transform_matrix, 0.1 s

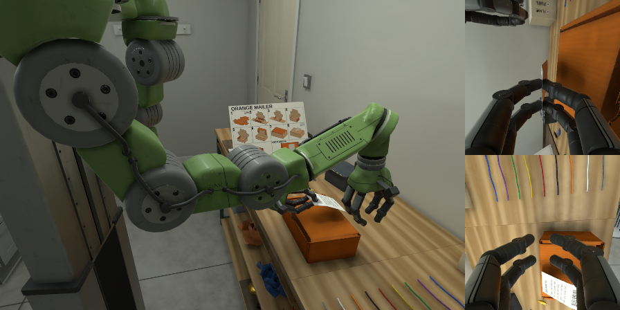R 614 10 1036, 14 1 -99, -99 -10 -14, 21, tips 19 -19 147, 18 19 147, -18 19 146, -18 -18 147. L 512 139 1006, 97 11 -22, -22 -3 -98, 0, tips 18 4 146, 18 -6 146, -18 -5 146, -18 5 145. Base. Camera 244 -518 1464, 4 91 -42, 100 -5 -2
right matrix: 0.105 -0.985 0.136 0.614 -0.994 -0.105 0.008 0.010 0.006 -0.136 -0.991 1.036; gripper: 0.021; thumb: 0.019 -0.019 0.147; index: 0.018 0.019 0.147; middle: -0.018 0.019 0.146; ring: -0.018 -0.018 0.147
left matrix: 0.112 -0.217 0.970 0.512 -0.994 -0.025 0.109 0.139 0.001 -0.976 -0.218 1.006; gripper: 0.000; thumb: 0.018 0.004 0.146; index: 0.018 -0.006 0.146; middle: -0.018 -0.005 0.146; ring: -0.018 0.005 0.145
base: 0.000 0.000 0.000

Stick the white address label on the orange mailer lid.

right matrix: 0.105 -0.985 0.138 0.615 -0.994 -0.105 0.009 0.061 0.006 -0.138 -0.990 1.026; middle: -0.018 0.019 0.147; ring: -0.018 -0.019 0.147
left matrix: 0.108 -0.242 0.964 0.511 -0.994 -0.028 0.105 0.141 0.002 -0.970 -0.244 0.984; thumb: 0.018 -0.014 0.136; index: 0.018 0.020 0.131; middle: -0.018 0.018 0.131; ring: -0.018 -0.015 0.135
